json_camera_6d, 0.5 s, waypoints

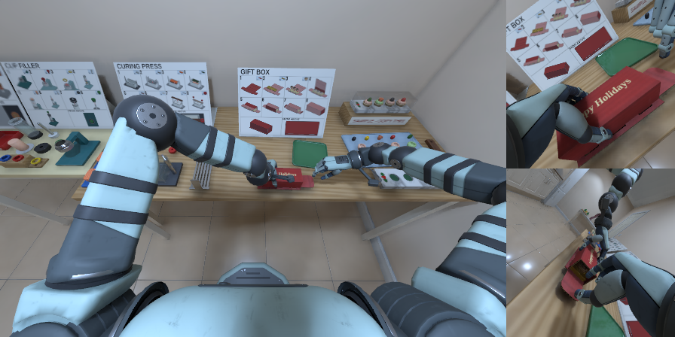R 249 29 639, -38 52 76, -92 -26 -28, 16, tips 13 19 105, 13 59 106, 5 36 63, -9 33 55. L 86 32 660, 31 56 76, -5 81 -58, 58, tips 13 -5 105, 17 -76 105, 3 -76 105, -10 -76 102. Base. Head 0 54. Camera 606, 0 -58 -82
{"right": {"position": [0.249, 0.029, 0.639], "rotation": [-0.052, 0.811, -0.582, -0.924, -0.260, -0.280], "gripper": 0.016, "thumb": [0.013, 0.019, 0.105], "index": [0.013, 0.059, 0.106], "middle": [0.005, 0.036, 0.063], "ring": [-0.009, 0.033, 0.055]}, "left": {"position": [0.086, 0.032, 0.660], "rotation": [0.949, -0.142, -0.281, -0.050, 0.813, -0.579], "gripper": 0.058, "thumb": [0.013, -0.005, 0.105], "index": [0.017, -0.076, 0.105], "middle": [0.003, -0.076, 0.105], "ring": [-0.010, -0.076, 0.102]}, "base": [0.000, 0.000, 0.000], "head": [0.000, 0.949]}

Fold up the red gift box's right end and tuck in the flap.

{"right": {"position": [0.248, 0.032, 0.644], "rotation": [-0.053, 0.812, -0.581, -0.924, -0.260, -0.280], "gripper": 0.016, "thumb": [0.013, 0.019, 0.105], "index": [0.012, 0.059, 0.106], "middle": [0.005, 0.037, 0.062], "ring": [-0.009, 0.033, 0.055]}, "left": {"position": [0.086, 0.032, 0.660], "rotation": [0.949, -0.142, -0.282, -0.051, 0.814, -0.579], "gripper": 0.043, "thumb": [0.015, -0.048, 0.094], "index": [0.017, -0.048, 0.101], "middle": [0.003, -0.063, 0.103], "ring": [-0.011, -0.070, 0.102]}, "base": [0.000, 0.000, 0.000], "head": [0.000, 0.949]}
